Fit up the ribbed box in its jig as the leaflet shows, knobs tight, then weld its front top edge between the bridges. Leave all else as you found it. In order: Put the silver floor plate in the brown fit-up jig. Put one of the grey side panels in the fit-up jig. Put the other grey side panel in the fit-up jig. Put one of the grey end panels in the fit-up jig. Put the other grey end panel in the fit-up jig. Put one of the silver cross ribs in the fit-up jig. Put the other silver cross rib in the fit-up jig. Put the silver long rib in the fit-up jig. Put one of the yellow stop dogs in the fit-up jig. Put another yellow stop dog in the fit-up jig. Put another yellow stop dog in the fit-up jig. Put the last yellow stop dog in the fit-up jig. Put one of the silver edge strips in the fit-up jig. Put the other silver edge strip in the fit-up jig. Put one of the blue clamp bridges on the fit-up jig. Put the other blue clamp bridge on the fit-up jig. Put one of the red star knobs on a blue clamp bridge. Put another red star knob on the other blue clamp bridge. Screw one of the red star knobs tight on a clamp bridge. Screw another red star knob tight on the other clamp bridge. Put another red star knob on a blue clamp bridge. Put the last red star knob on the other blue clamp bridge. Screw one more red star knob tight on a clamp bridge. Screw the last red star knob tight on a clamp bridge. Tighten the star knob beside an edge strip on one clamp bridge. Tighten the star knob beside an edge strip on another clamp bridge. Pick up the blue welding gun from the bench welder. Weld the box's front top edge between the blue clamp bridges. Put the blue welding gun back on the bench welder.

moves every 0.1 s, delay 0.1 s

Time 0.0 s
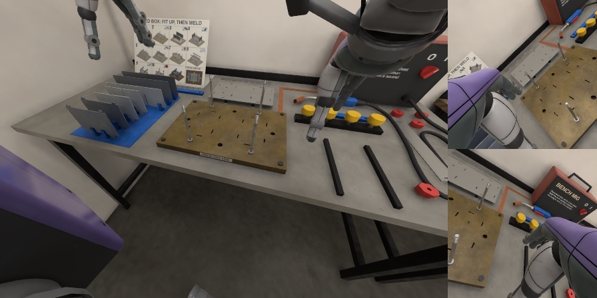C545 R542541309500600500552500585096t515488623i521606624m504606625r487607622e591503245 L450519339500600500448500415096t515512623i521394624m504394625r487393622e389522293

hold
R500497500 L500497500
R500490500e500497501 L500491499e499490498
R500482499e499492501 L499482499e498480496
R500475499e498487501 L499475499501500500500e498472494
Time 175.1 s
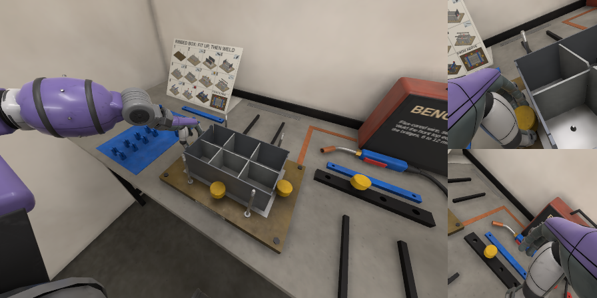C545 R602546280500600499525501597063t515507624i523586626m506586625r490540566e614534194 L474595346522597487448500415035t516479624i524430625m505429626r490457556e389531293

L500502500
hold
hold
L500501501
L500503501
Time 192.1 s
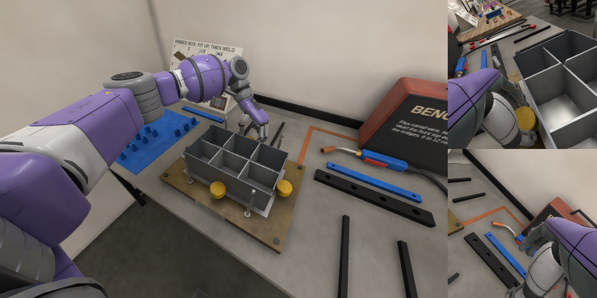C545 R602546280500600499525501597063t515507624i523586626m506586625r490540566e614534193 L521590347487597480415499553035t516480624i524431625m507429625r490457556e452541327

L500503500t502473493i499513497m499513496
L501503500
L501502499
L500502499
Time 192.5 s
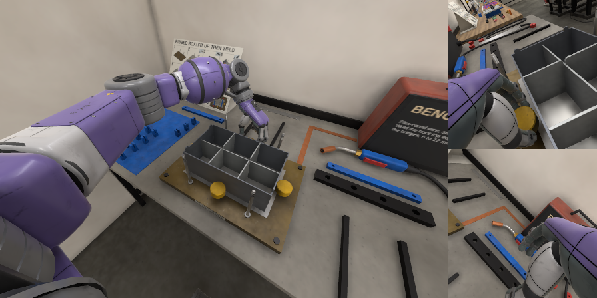C545 R602546280500600499525501597063t515507624i523586626m506586625r490540566e614534193 L521592347487597480415499553035t515480624i524431626m506429626r490457556e452541327

hold
hold
hold
hold
L501502500
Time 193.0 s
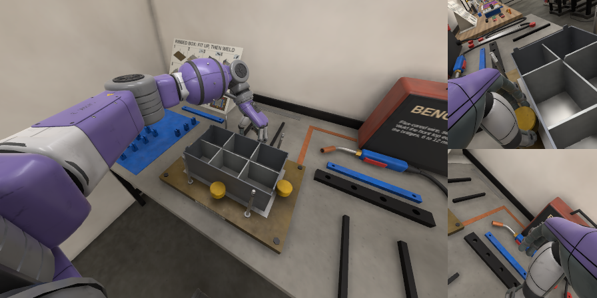C545 R602546280500600499525501597063t515507624i523586626m506586625r490540566e614534193 L521592347486597480415499553035t515480624i525431626m506429626r490457556e452542327

L501505500
L500507500
L500506500
L500504500
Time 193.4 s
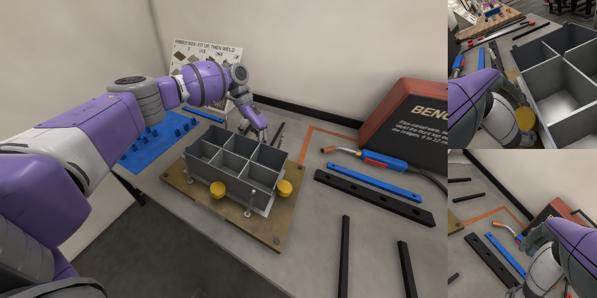C545 R602546280500600499525501597063t515507624i523586626m506586625r490540566e614534193 L521595347486597480415499553035t516480624i525431626m506429626r490457556e453543327

L501503500
hold
hold
L500502500
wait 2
L500499500
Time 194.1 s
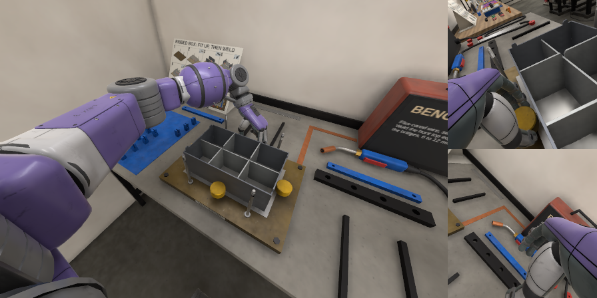C545 R602546280500600499525501597063t515507624i523586626m506586625r490540566e614534194 L521595347486597480415499553035t516480624i525431626m506429626r490457556e453543327

hold
Lt500473492
hold
L500499500
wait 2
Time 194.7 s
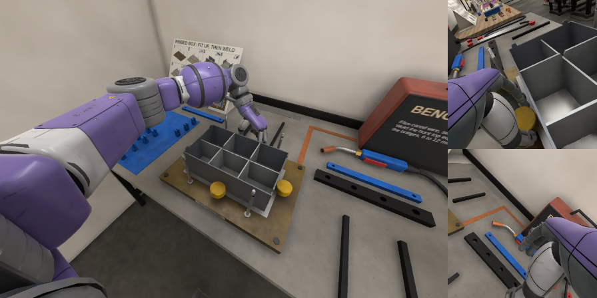C545 R602546280500600499525501597063t515507624i523586626m506586625r490540566e614534194 L521595347486597480415499553035t515480624i525431626m506429626r490457556e453543327

hold
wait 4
L500500500t501479495i498511497m499511496
L500501500t500492499i499504499m500504499
L501503500t500501500i500499500m500499500
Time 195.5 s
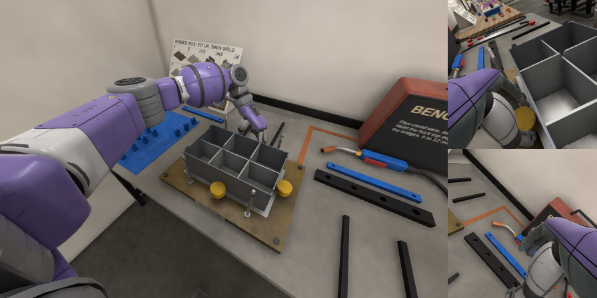C545 R602546280500600499525501597063t515507624i523586626m506586625r490540566e614534194 L521595347487597480415499553035t515480624i524431626m506429626r490457556e452543327

L501503501t500501500
Lt500501500i500498500m500498500
Lt500501500i500498500m500498500
Lt500504500i500494500m500495500r500500501
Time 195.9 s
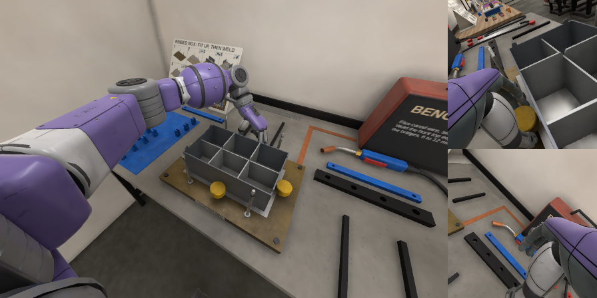C545 R602546280500600499525501597063t515507624i523586626m506586625r490540566e614534194 L521596347487597480415499553040t515483624i525428626m506427626r490457556e453544326

Lt500509500i500488500m500490500r500501505
Lt500510500i499487500m500488500r500503506
Lt500506500m500492499r500503507
Lr500501505
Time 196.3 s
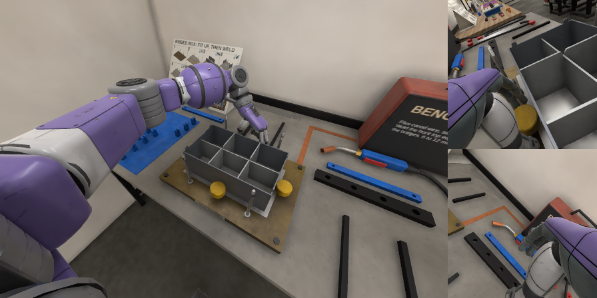C545 R602546280500600499525501597063t515507624i523586626m506586625r490540566e614534194 L521596347487597480415499553060t515491624i524416626m506416626r490459561e453544326

Lr500500504
hold
hold
L500498500r500500501
L502491503
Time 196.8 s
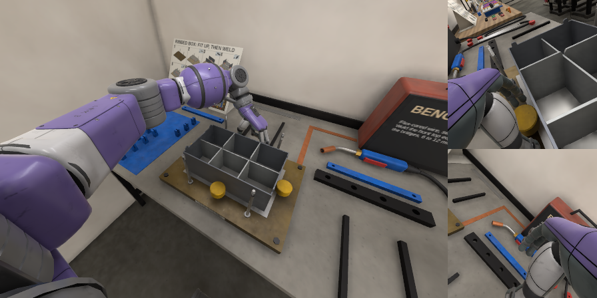C545 R602546280500600499525501597063t515507624i523586626m506586625r490540566e614534194 L521596347487597480415499553063t515492624i524414626m506414625r490460565e453544326

L504483506
L505475507
L504470506
L503463504
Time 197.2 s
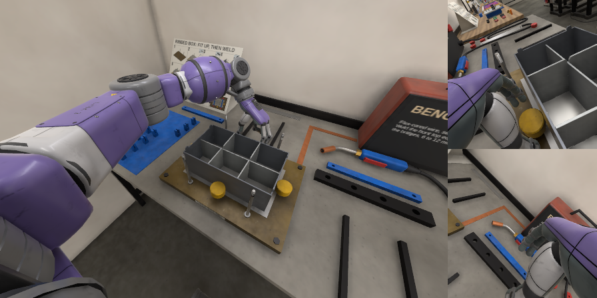C545 R602546280500600499525501597063t515507624i523586626m506586625r490540566e614534194 L522590349487597480415499553063t515492624i524414626m506414625r490460566e455541327

L501459502
L500469501
L500487500
Le500496500
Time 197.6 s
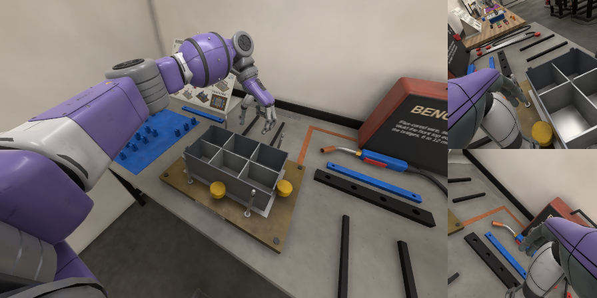C545 R602546280500600499525501597063t515507624i523586626m506586625r490540566e614534194 L523575351487597481415499553063t515492624i524414626m506414625r490460566e457535327

hold
hold
hold
L500500500t500502500i500498500m500499500
Lt500507501i499491501m499494501r500501511
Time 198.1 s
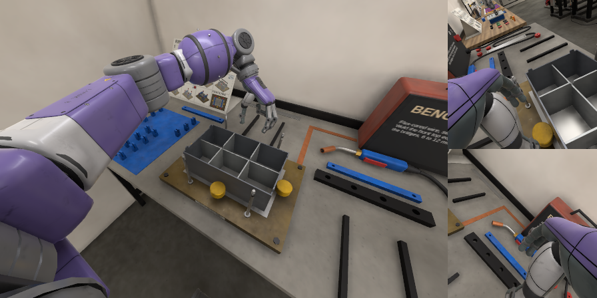C545 R602546280500600499525501597063t515507624i523586626m506586625r490540566e614534194 L523575350487597480415499553063t515492624i524414626m506414625r490460566e457534327

Lt500514500i498486500m499487501r499491537
Lt500517499i497487499m498483500r498464553
Lt500513498i498489498m498486499r498437543
Lr499442519
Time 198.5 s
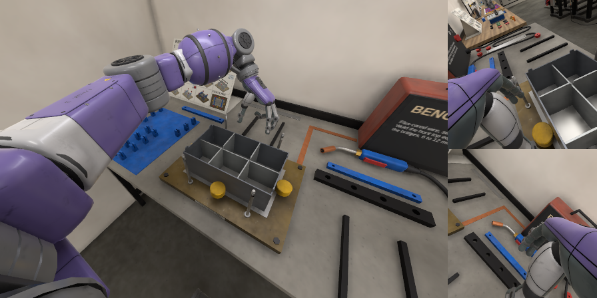C545 R602546280500600499525501597063t515507624i523586626m506586625r490540566e614534194 L523575350487597480415499553089t515506625i522400626m505402626r489452603e457534327

Lr500472502
Lr500488497
L500499500t500498501i500503501m500503500r500498499
L501488500500500499500t500493501i500508500m500508500r500504499
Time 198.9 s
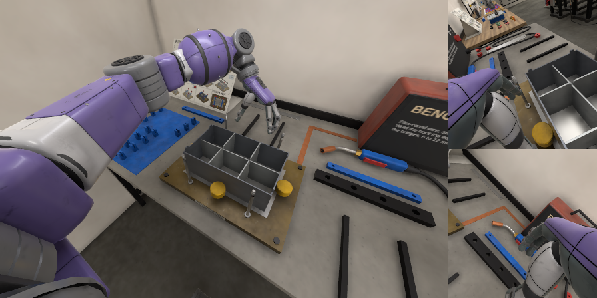C545 R602546280500600499525501597063t515507624i523586626m506586625r490540566e614534194 L523575350487597480415499553096t515512623i521396625m504394625r488398623e457534327

L504476499500500497500t500489501i500512500m500513500r500511500
L516471494500500495500t500486501i500511500m500512500r500511500
L530477488500499494500i500510500m500512500r500512500
L541491485500499494500i500513500m500512500r500511500
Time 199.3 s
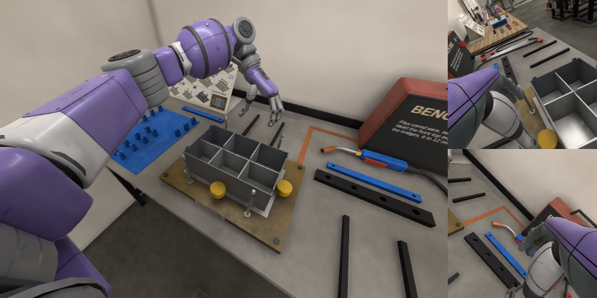C545 R602546280500600499525501597063t515507624i523586626m506586625r490540566e614534194 L526567350490598480415502553080t515502625i521408625m504406625r488406622e457531327

L545507484500499494500t500497498i500511500m500512500r500511500e522504498
L547516482500500494500t500492499i500511500m500512500r500512500e523508496
L546518481500500494500t500489500i500512500m500512500r500512500e526510496
L546519479500499495500t500488500i500511500m500512500r500512500
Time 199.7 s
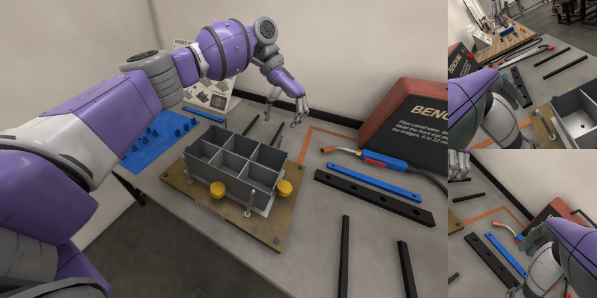C545 R602546280500600499525501597063t515507624i523586626m506586625r490540566e614534194 L544567343499598480415509552057t515493624i521421626m504421625r488420622e466532326

L545519477500499495500t500489500i500506500m500505500r500505500
L542518474501499494500t500489500i500503500m500504500r500505500
L540518470501500494500t500499500i500502500m500501500
L536517467500499494500t501493498i500507498m500505499e514512495
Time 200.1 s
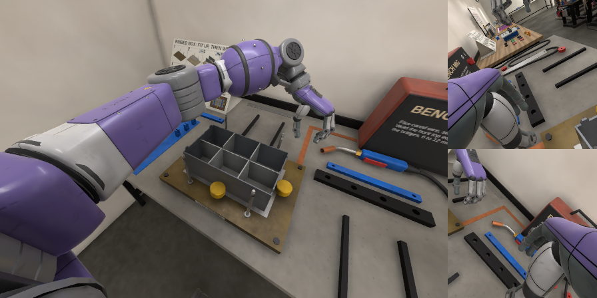C545 R602546280500600499525501597063t515507624i523586626m506586625r490540566e614534194 L563575333506598480416515551033t515479624i521432626m504431625r488430622e477538324

L535518463500499495500t500497500i500501500m500501500e512511494
L532518461500499495500t500494500i500502500m500501500e510512494
L530517458500500494500t501488498i500505499m500502499
L527516457500500495500t500499500i500498500m500499500
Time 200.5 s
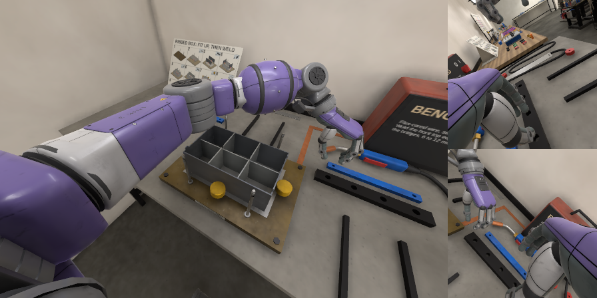C545 R602546280500600499525501597063t515507624i523586626m506586625r490540566e614534194 L578582318513597480416521551025t515474624i521435625m504434625r488432622e483543321

L526517456500499495500
L525516456501499495500m500498501
L525517456500499495500e514510490
L522514461500500495500
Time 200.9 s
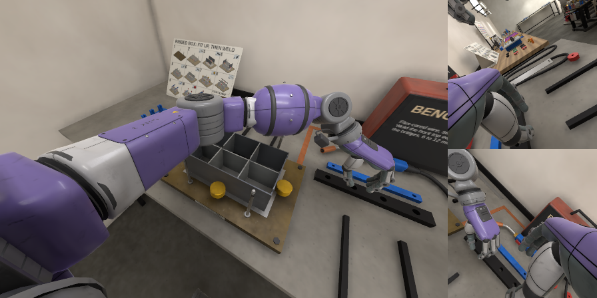C545 R602546280500600499525501597063t515507624i523586626m506586625r490540566e614534194 L589589300520596481418527550024t515473624i521433625m504433625r488432622e488548318

L517511470500500496500
L510507482
hold
hold
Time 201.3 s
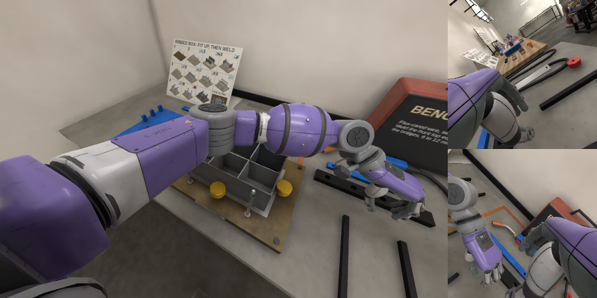C545 R602546280500600499525501597063t515507624i523586626m506586625r490540566e614534194 L596594288524595481419531550025t515473624i521433625m504433625r488432622e493551314

hold
B500499500
B500496500
L501500500 B501491500
B502486500
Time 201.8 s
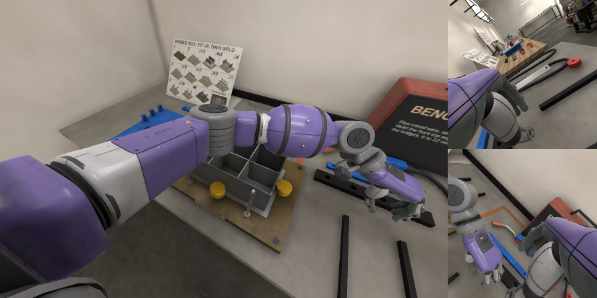C545 R602546280500600499525501597063t515507624i523586626m506586625r490540566e614534193 L596594287525595481419531550025t515473624i521433625m504433625r488432622e493552314

B502481500
B503476500
B503472500
B504468501
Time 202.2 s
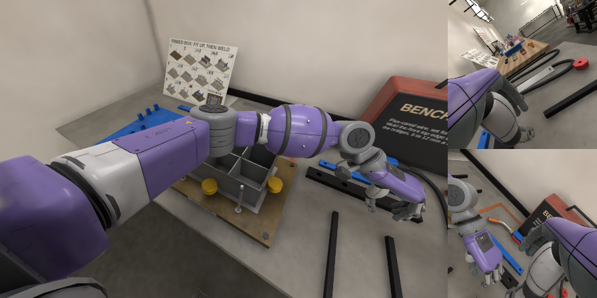C545 R602546280500600499525501597063t515507624i523586626m506586625r490540566e614534193 L596594288525595481419531550025t515473624i521433625m504433625r488432622e493552314

B504466501
B504464500
B504462500
B504461500
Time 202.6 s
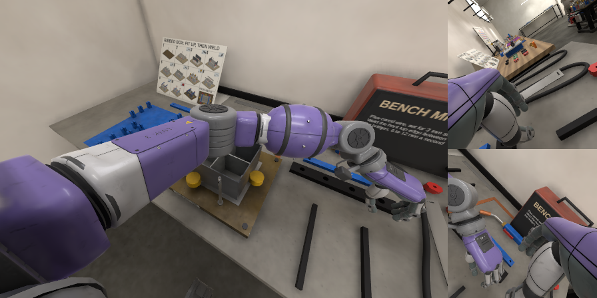C545 R602546280500600499525501597063t515507624i523586626m506586625r490540566e614534193 L596594287525595481419531550025t515473624i521433625m504433625r488432622e493552314

B504461501
B504462500
B504463500
B504465500
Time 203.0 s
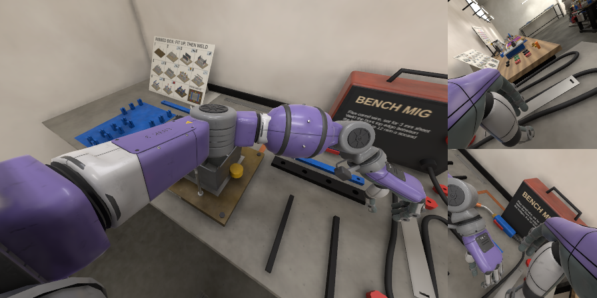C545 R602546280500600499525501597063t515507624i523586626m506586625r490540566e614534194 L596594288525595481419531550025t515473624i521433625m504433625r488432622e493552314

B504467501
B503471501
B503475500
B502479500
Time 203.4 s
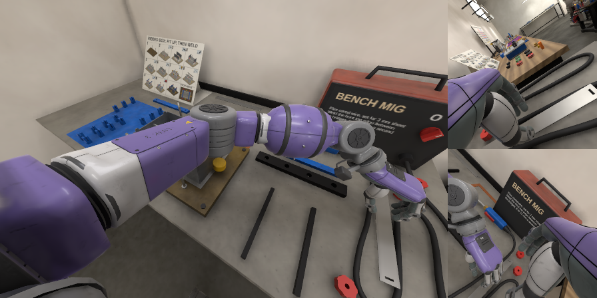C545 R602546280500600499525501597063t515507624i523586626m506586625r490540566e614534194 L596594288524595481419531550025t515473624i521433625m504433625r488432622e493552314

B502483500
B501488500
B501493500
hold
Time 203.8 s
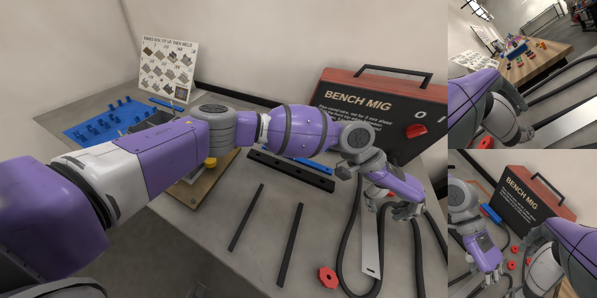C545 R602546280500600499525501597063t515507624i523586626m506586625r490540566e614534194 L596594288524595481419531550025t515473624i521433625m504433625r488432622e493552314

hold
hold
hold
hold
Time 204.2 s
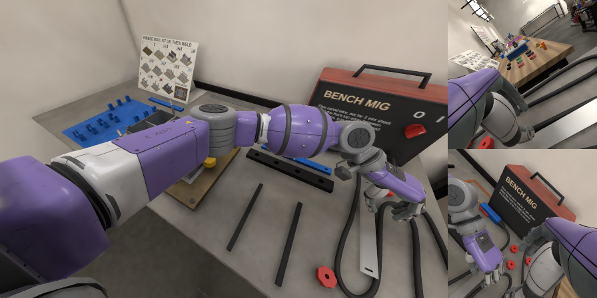C545 R602546280500600499525501597063t515507624i523586626m506586625r490540566e614534193 L596594288525595481419531550025t515473624i521433625m504433625r488432622e493552314

L497505497501500501500
L493510495
L493516496501500501500
L496519498
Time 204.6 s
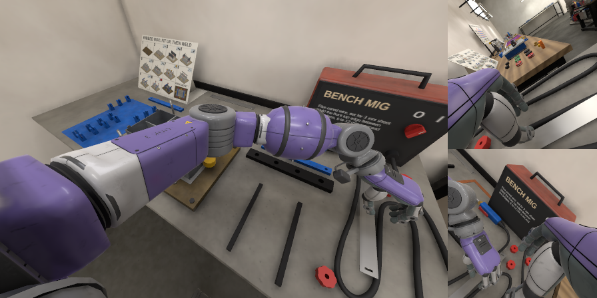C545 R602546280500600499525501597063t515507624i523586626m506586625r490540566e614534194 L595596286524595482419530550025t515473624i521433625m504433625r488432622e492552314

L499518500
L500515500
L501510501
L502506503
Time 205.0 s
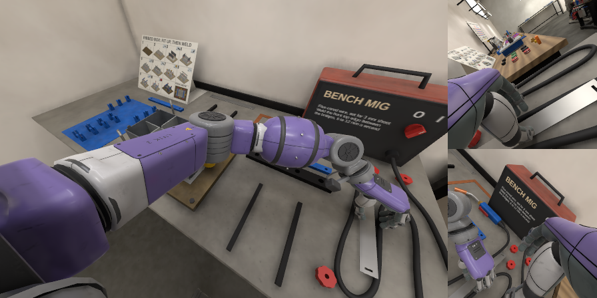C545 R602546280500600499525501597063t515507624i523586626m506586625r490540566e614534194 L594603286523596482419529550025t515473624i521433625m504433625r488432622e492556313

L503503505
L503501506
L502500504
hold
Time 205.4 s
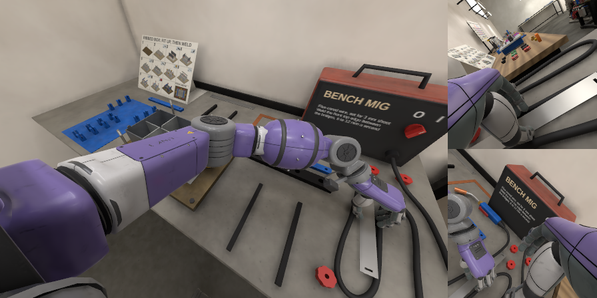C545 R602546280500600499525501597063t515507624i523586626m506586625r490540566e614534194 L595605288523596482419529550025t515473624i521433625m504433625r488432622e493558312

hold
L500501500
L500503500
L500504500
L500500500
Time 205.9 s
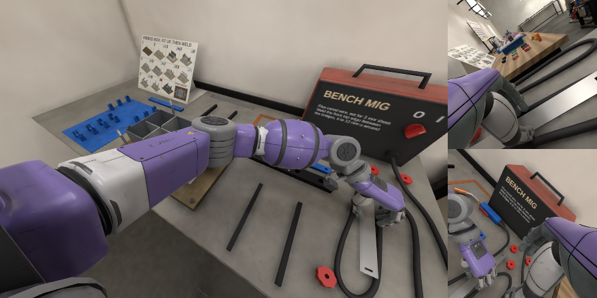C545 R602546280500600499525501597063t515507624i523586626m506586625r490540566e614534194 L595605288523596482419529550025t515473624i521433625m504433625r488432622e493558312

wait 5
Lm500501500r499501500
Lt500496500i500504500m500505500r499505500
Lr500505500
Li500504500m500505500r500506500
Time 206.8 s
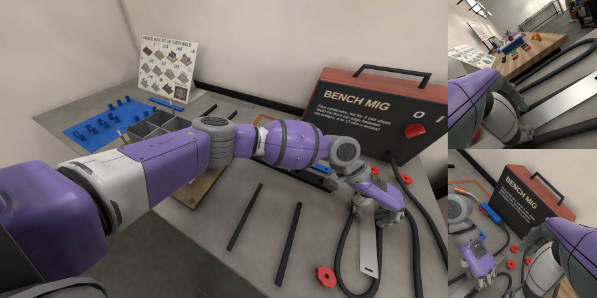C545 R602546280500600499525501597063t515507624i523586626m506586625r490540566e614534194 L595605288523596482419529550021t515471624i521435625m504435625r487435622e493558312

Lt500497500i500504500m500500499r500506500
L500501500t500497500i500504500r500506500
Lt500501500i500502500m500499500r500503500
L500502501t501489497i500505498m500504499r501504499
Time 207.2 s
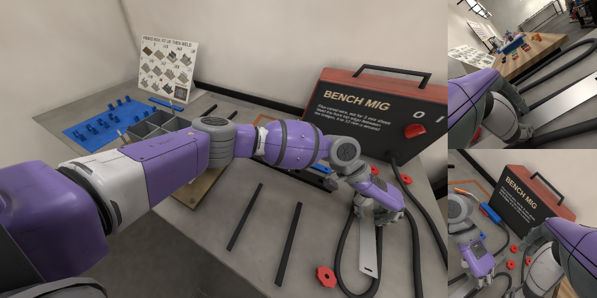C545 R602546280500600499525501597063t515507624i523586626m506586625r490540566e614534194 L595605288523596482419529551018t515470625i521438626m504436625r487440623e493558312

Lt502478492i500511496m500508498r501505498
L499502500499499500500t503469487i499516493m501510496r501507497
Li499513495
L500502500
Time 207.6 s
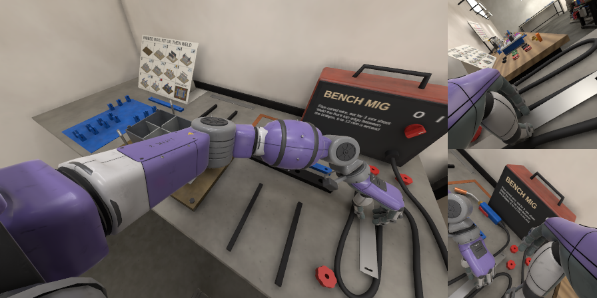C545 R602546280500600499525501597063t515507624i523586626m506586625r490540566e614534194 L595605288524595482419530550014t515469624i520441624m504438625r487439623e493558312

Lt503471488
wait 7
L500499500
L500497500
L500489499500498500500
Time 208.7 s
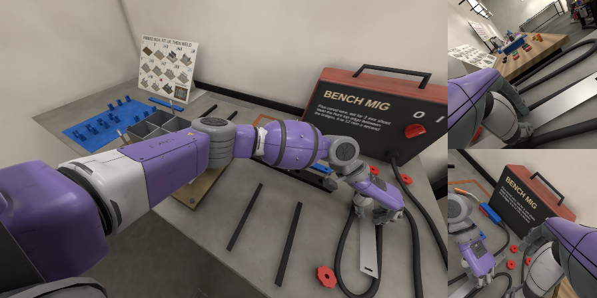C545 R602546280500600499525501597063t515507624i523586626m506586625r490540566e614534194 L595605288524595482419530550014t515469624i520441624m505438624r487439623e493558312

L500477499501496500500
L499460500501492501500
L496448502501487502500e490454518
L485447508501484502500r500499501e480447521
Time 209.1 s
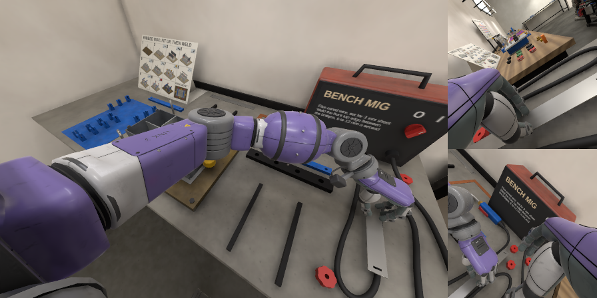C545 R602546280500600499525501597063t515507624i523586626m506586625r490540566e614534193 L595596288524596484416529545014t515468624i520441625m505437625r488447620e491552315

L472455514501483502500
L460472521500483503500
L453481526500484503500
L450488528500485503500i500514494r500499500e448483513
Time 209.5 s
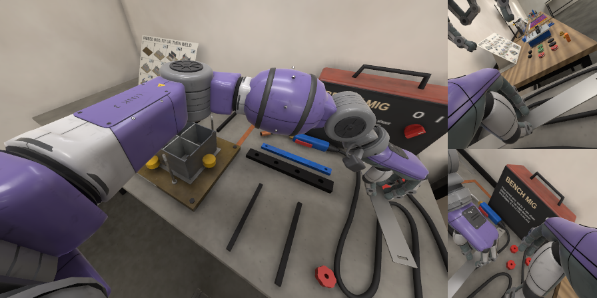C545 R602546280500600499525501597063t515507624i523586626m506586625r490540566e614534193 L585579294524597491406525525014t515468624i520441625m505437625r488446621e479533323

L450490528500485503500e447486509
L450490527499485503500e448490505
L450489528500485503500e449491501
L450490528500486503500e448494498
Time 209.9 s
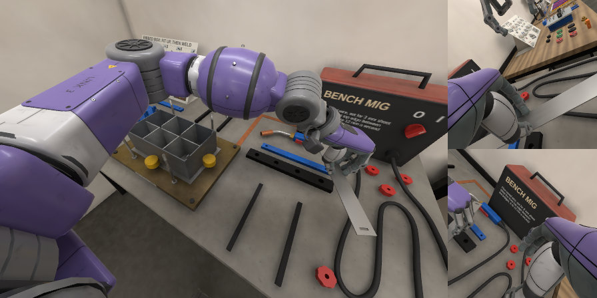C545 R602546280500600499525501597063t515507624i523586626m506586625r490540566e614534193 L564574306522597497403522504014t515468624i521441625m505437625r488445621e458527327

L450490528500486503500r500501499e451492494
L450491528499485503500
L450488529500485503500
L449490529500485503500
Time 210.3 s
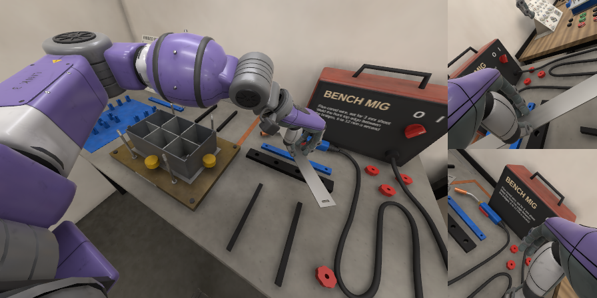C545 R602546280500600500525500597063t515507624i523586626m506586625r490540566e614534193 L544570317520598501403520483014t515468624i521441625m505437625r488446620e436525325

L449489529499485503500
L450489529499485503500
Re500500501 L450489529499486503500e461498478
L450490529499486503500e464498477
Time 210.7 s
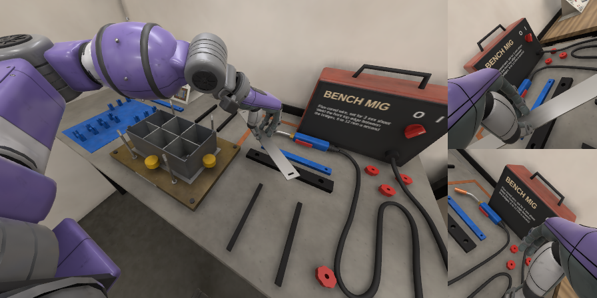C545 R602546280500600499525501597063t515507624i523586626m506586625r490540566e614534193 L523565329516599504409517463014t515468624i521441625m505437625r488446620e417525318

L450490529499485503500
L450489529499485503500
L450489529499485503500
L451489528499486502500
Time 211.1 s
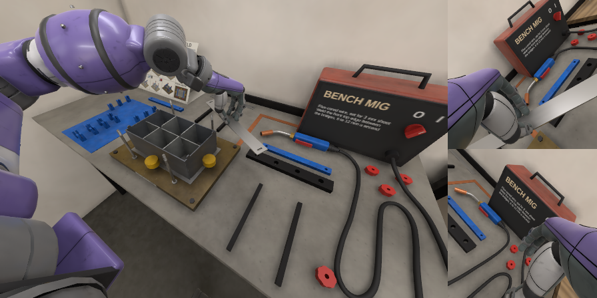C545 R602546280500600499525501597063t515507624i523586626m506586625r490540566e614534193 L502561341512599506418513444014t515468624i521441625m505437625r488446620e403525308

L450489529499485502500
L450489529499485503500
L451490528499485503500
L451495528499484503500
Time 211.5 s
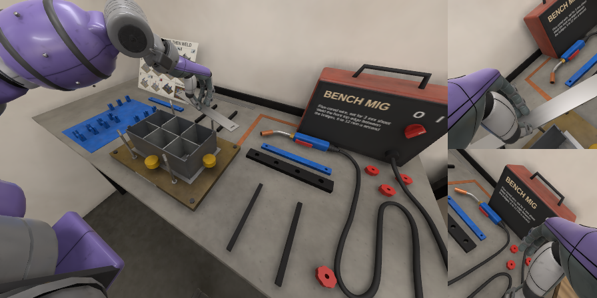C545 R602546280500600499525501597063t515507624i523586626m506586625r490540566e614534193 L481557353508600506431510428014t515468624i521441625m505437625r488446620e395528300

L456504525499484502500
L471524517499484502500
L486541509499485502500
L497539502499490502500
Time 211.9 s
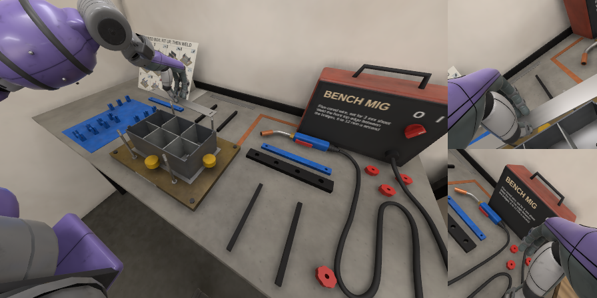C545 R602546280500600499525501597063t515507624i523586626m506586625r490540566e614534193 L464559363504600505449506414014t515468624i521441625m505437625r488446620e391529295

L500524500
L500511500
hold
hold
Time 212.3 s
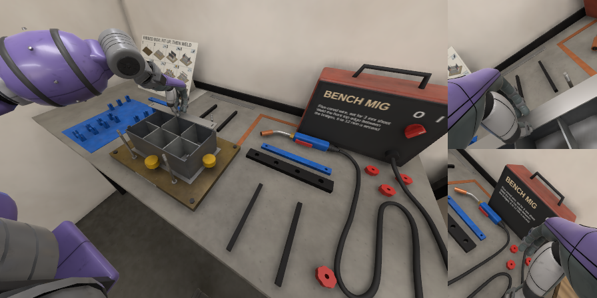C545 R602546280500600499525501597063t515507624i523586626m506586625r490540566e614534193 L462571364502600505457505410014t515468624i521441625m505437625r488446620e390531295

hold
L501502500499501500500
L502506501498502501500
L502509501498502501500
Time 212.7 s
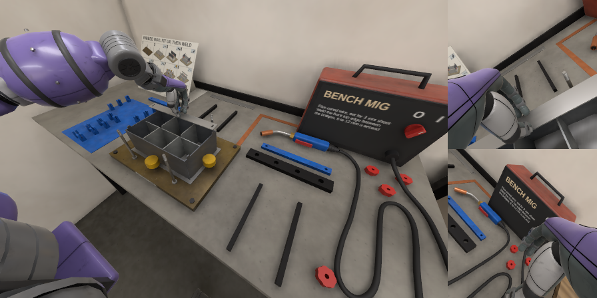C545 R602546280500600499525501597063t515507624i523586626m506586625r490540566e614534193 L463572364502600504456504410014t515468624i521441625m505437625r488446620e390531295

L502509501498502501500
hold
hold
hold
